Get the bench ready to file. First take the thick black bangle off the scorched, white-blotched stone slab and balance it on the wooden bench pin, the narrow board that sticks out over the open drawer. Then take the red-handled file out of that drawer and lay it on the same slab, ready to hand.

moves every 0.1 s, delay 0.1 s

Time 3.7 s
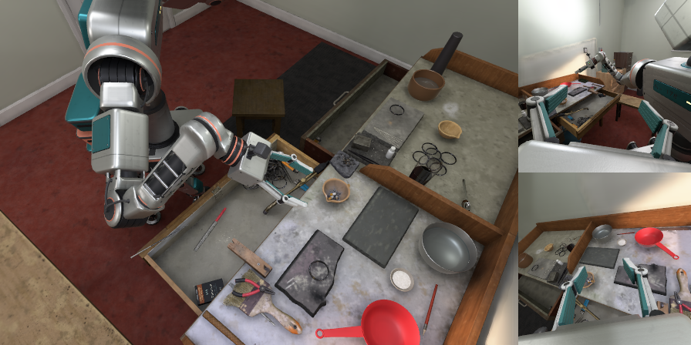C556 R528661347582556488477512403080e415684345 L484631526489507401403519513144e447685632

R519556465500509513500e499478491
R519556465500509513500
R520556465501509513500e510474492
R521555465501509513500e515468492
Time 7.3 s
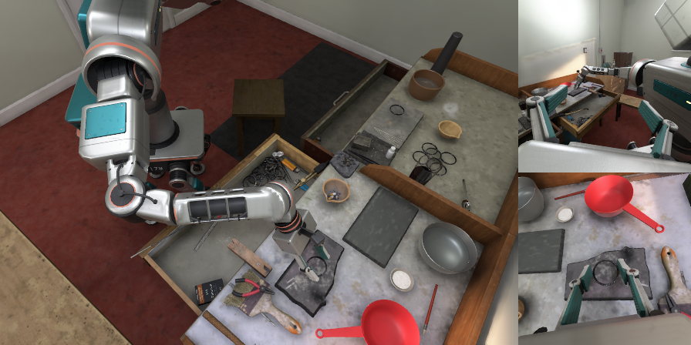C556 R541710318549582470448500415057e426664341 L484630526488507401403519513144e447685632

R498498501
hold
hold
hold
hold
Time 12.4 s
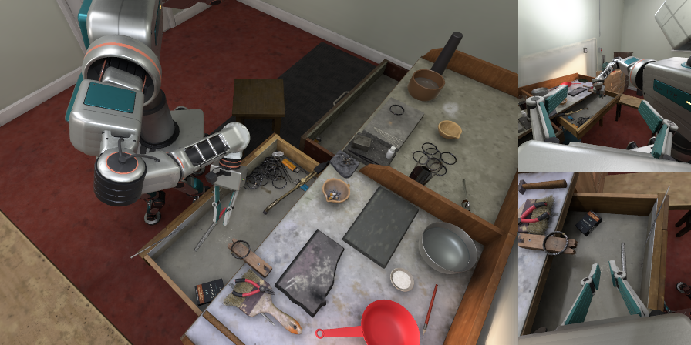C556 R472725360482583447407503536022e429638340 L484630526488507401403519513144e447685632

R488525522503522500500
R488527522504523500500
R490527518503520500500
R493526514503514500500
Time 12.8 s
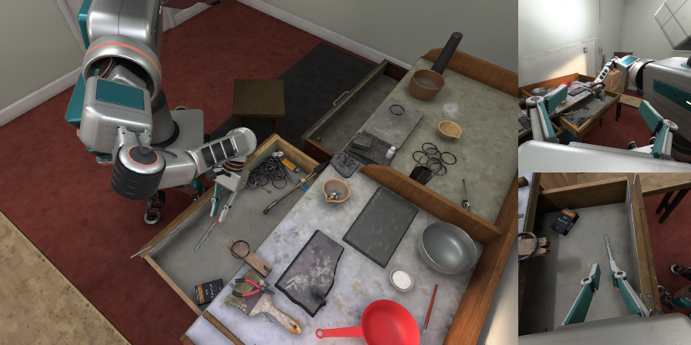C556 R468733368470584454418502557022e438637343 L484631526489507401403519513144e447685632

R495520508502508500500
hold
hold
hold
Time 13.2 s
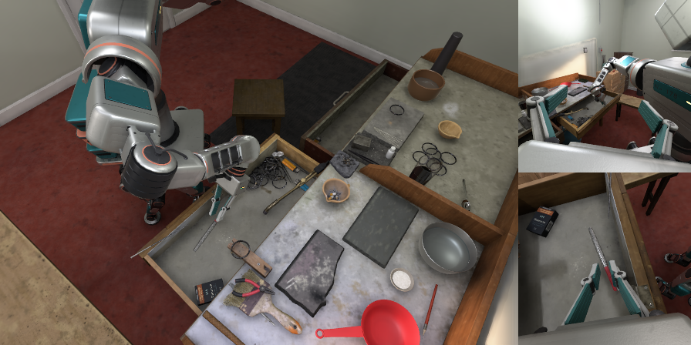C556 R466741371464584460426500567022e443639345 L484631526488507401403519513144e447685632

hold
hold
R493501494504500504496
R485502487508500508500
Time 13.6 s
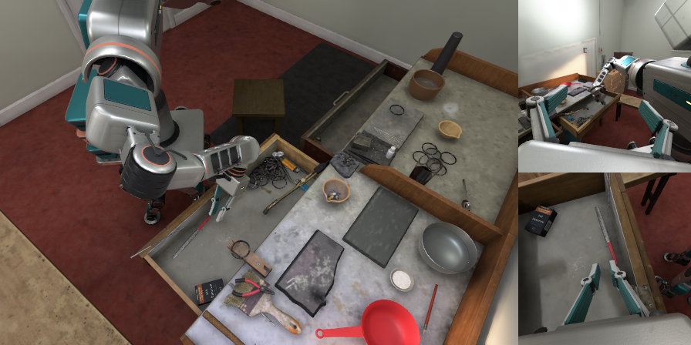C556 R466741371464585461426500568022e442639345 L484631526488507401403519513144e447685632

R474504479511500512500
R468506476512500512500
R469508480509500510500
R475509485
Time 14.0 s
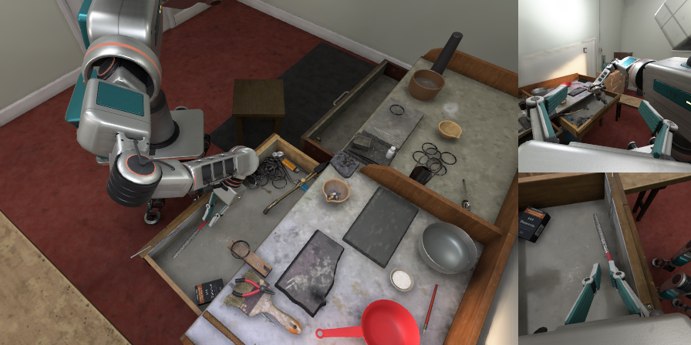C556 R459742366455584470427485567018e432643341 L484630526488507401403519513144e447685632

R484510492500500502500
R491509497497500499500
R496507499495500496500
R500505498494500494500
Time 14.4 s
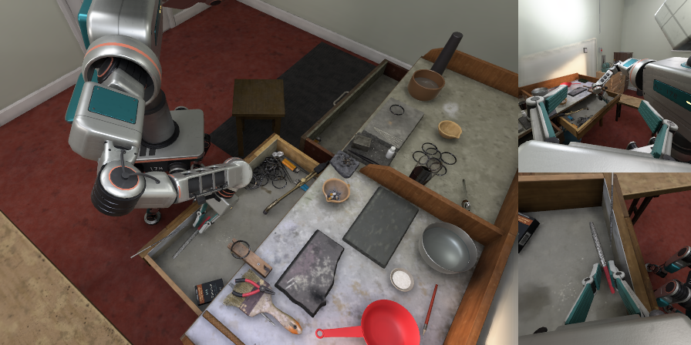C556 R453745362451583473428479566018e425648339 L484630526488507401403519513144e447685632

R504503496494500493500
R508502493494500492500
R507503494493500492500
R504504496492500492500
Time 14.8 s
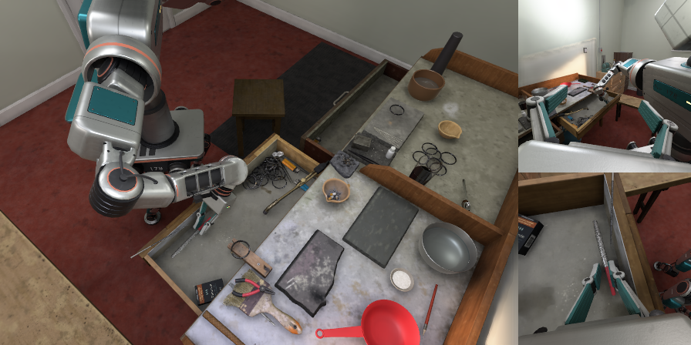C556 R453746361457584467427489567018e423649338 L484630526488507401403519513144e447685632

R502503498494500494500
R501503499
hold
hold
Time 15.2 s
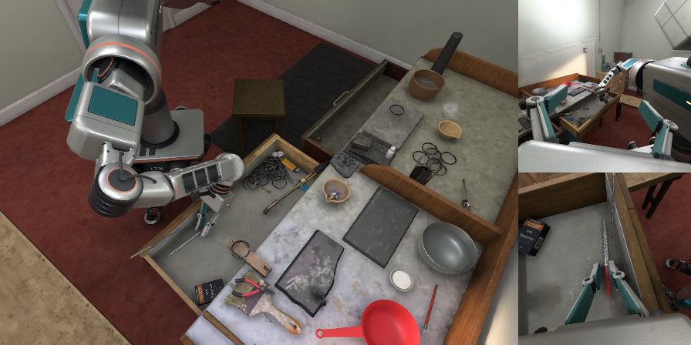C556 R454747360464585461427499568017e422649338 L484631526488507401403519513144e447685632

hold
R500502499500499500491
R500502499500499500491
R500502499500500500491
R500502499500500500493
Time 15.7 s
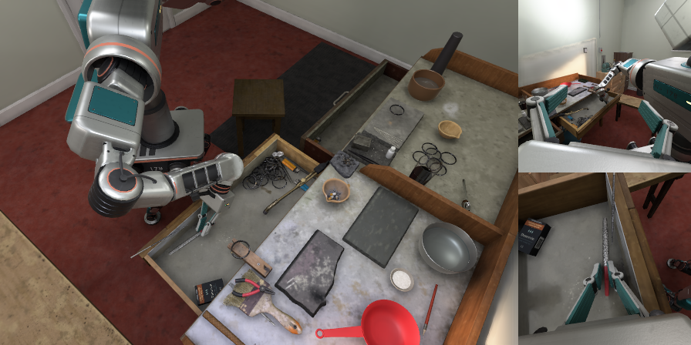C556 R455747360464585461426500568010e423649338 L484631526488507401403519513144e447685632

R500501500500500500495
R500501500500500500495
R500501500500500500495
hold
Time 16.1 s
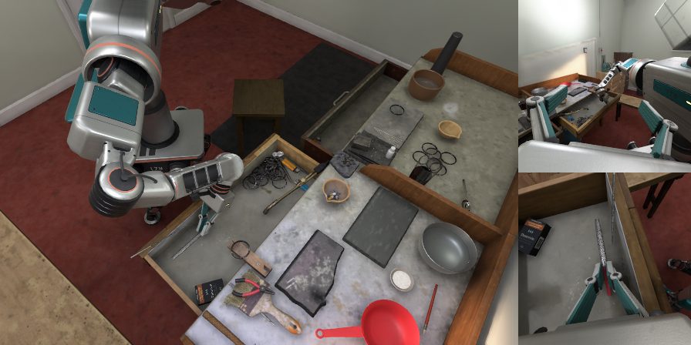C556 R455747360464585461427500568008e423649338 L484631526488507401403519513144e447685632

R500500499
R503494498
R507486496501499500500
R516473494500498500500
R524464493500497500500
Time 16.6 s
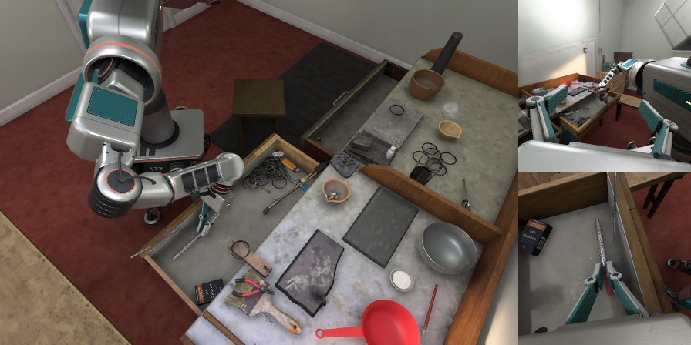C556 R455746359464585461426500568008e421650338 L484631526488507401403519513144e447685632

R531457492499496500500
R534455493499495500500
R535454494499494500500
R533456495500494501500
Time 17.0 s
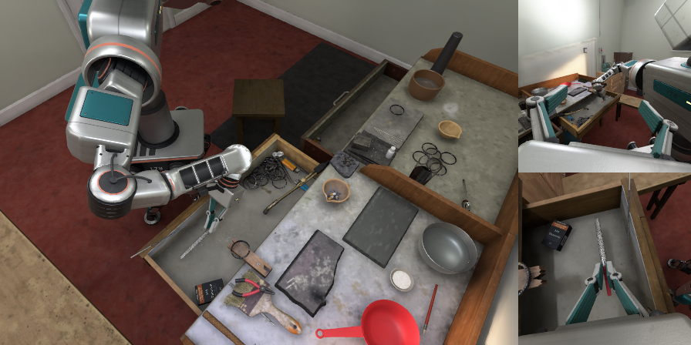C556 R465733357466585460424500565008e421650338 L484630526488507401403519513144e447685632

R527465495500495501500
R520475496e511488504
R511486497499498500500
hold
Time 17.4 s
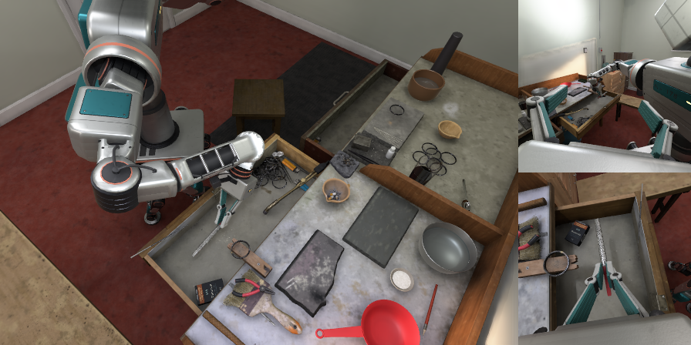C556 R474720355468585458420500560008e426644339 L484631526488507401403519513144e447685632

R502498500
hold
hold
hold
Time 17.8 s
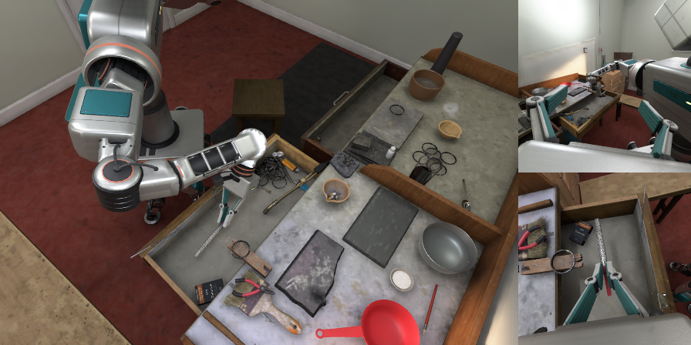C556 R476719355469585457419500559008e427643339 L484630526488507401403519513144e447685632

R507493498500499500500
R515486495500497500500
R530477490500495500500
R542473486500493500500e524467512
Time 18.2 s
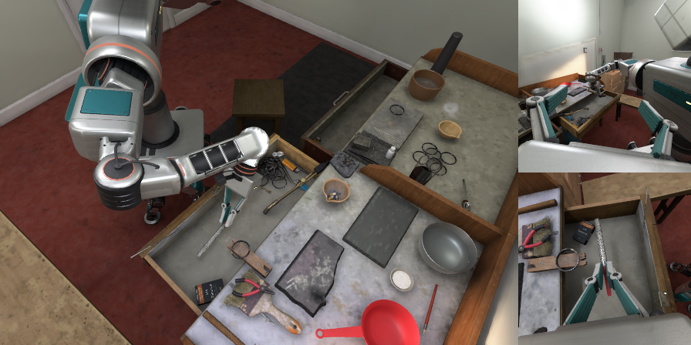C556 R479716354469585457418500558008e428642340 L484630526488507401403519513144e447685632

R553474483500492500500
R559478481500491500500
R562485481500491499500
R563491480500490499500
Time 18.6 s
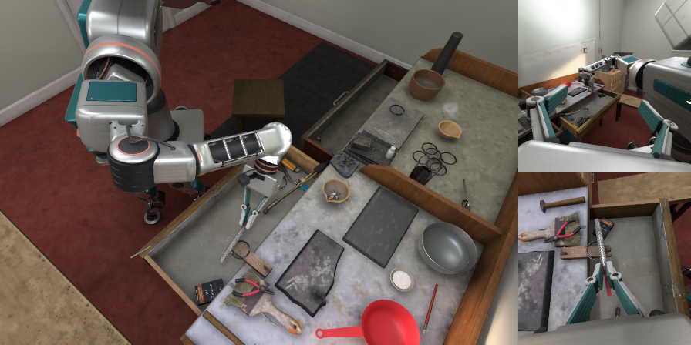C556 R496708348472585455414499550008e438631344 L484630526488507401403519513144e446685632

R564496480500490499500
R564499480500489499500
R564503479500490498500e540503525
R563507478499489498500e540508526
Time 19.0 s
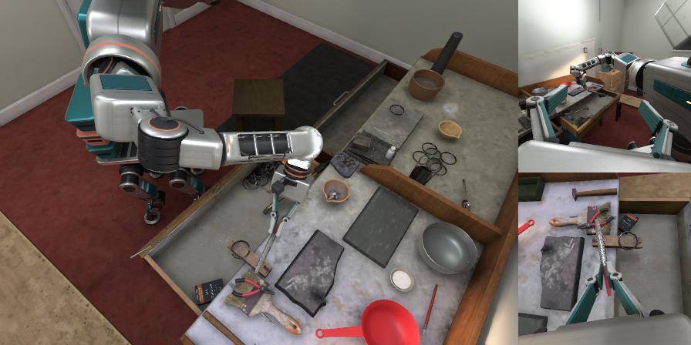C556 R517706342477585452409498541008e452625352 L484631526489507401403519513144e446685632

R561512476499490499500e539514528
R558516475499490499500e539515531
R547521478500492499500e534518528
R535525482500494498500e526517523
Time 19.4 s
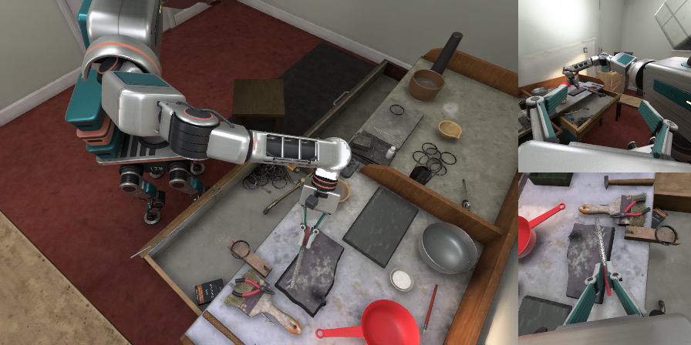C556 R537710334482585450405498531008e466629362 L484631526489507401403519513144e447685632

R520523488e516513515
R510518493
R503511497499499499500
R500506499499499500522
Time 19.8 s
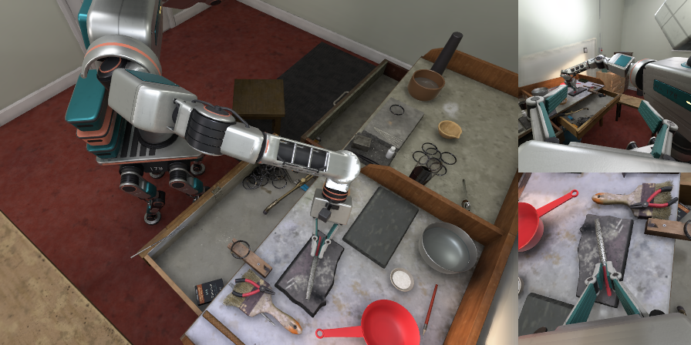C556 R544717330486585449404500527008e474634369 L484630526489507401403519513144e447685632

hold
R499502499500500500500
hold
R500502499
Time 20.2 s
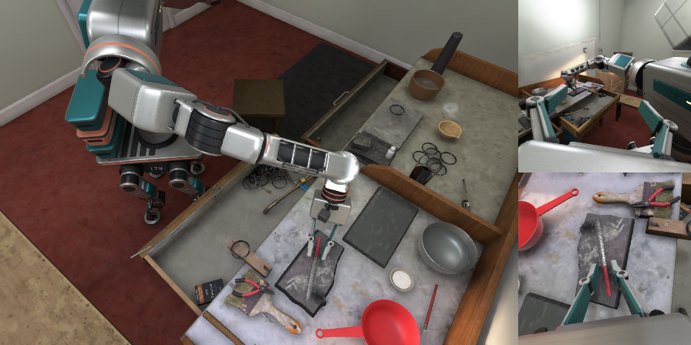C556 R544718330486585449404500526030e474634369 L484630526488507401403519513144e447685632

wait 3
R499491501
R498480504
R494465516
R489455529
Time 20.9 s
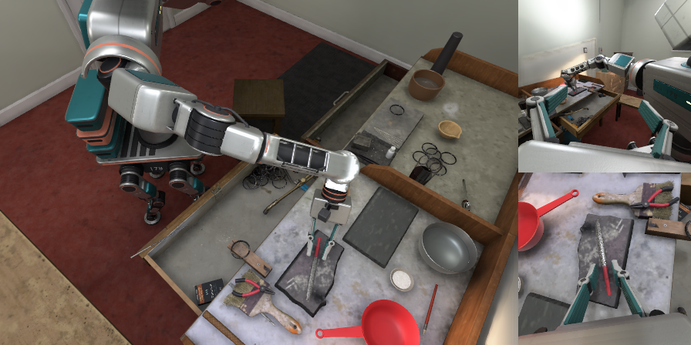C556 R544716330486585449404500527030e474632369 L484631526488507401403519513144e447685632

R486451538
R485451539
R487458533
R490468525
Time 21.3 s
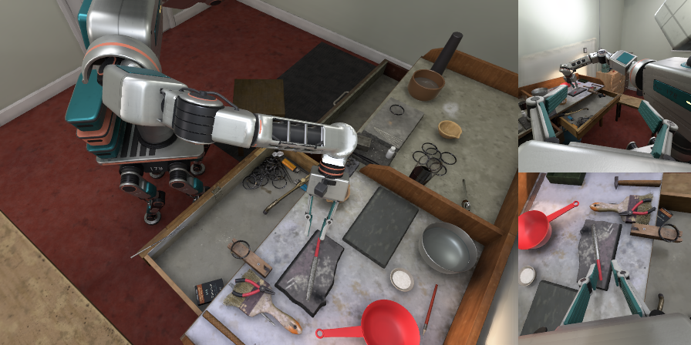C556 R540700341487585449403501526031e468620367 L484630526488507401403519513144e447685632

R494481515
hold
hold
hold
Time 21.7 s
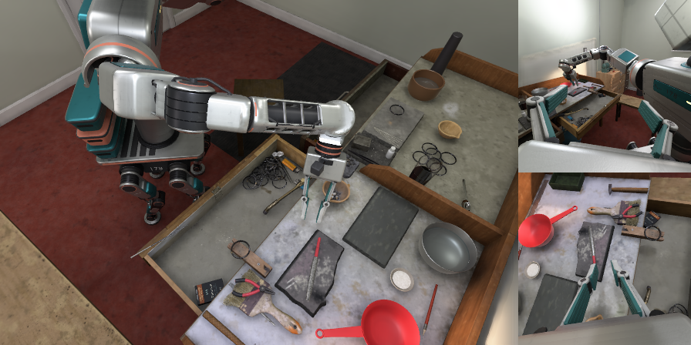C556 R538692347487585449404501526031e466614368 L484631526488507401403519513144e447685632

hold
hold
hold
hold
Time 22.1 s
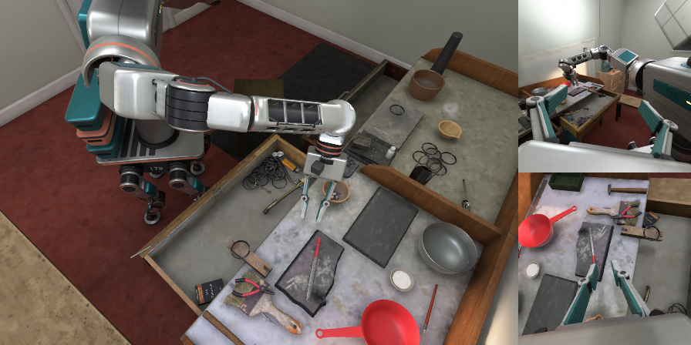C556 R538692348486585449404500527031e467614368 L484630526488507401403519513144e447685632

hold
hold
hold
hold
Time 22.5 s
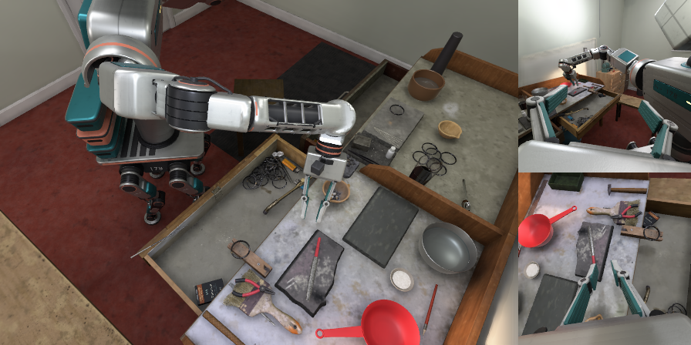C556 R538692348486585449404500527031e467614368 L484630526488507401403519513144e447685632

done
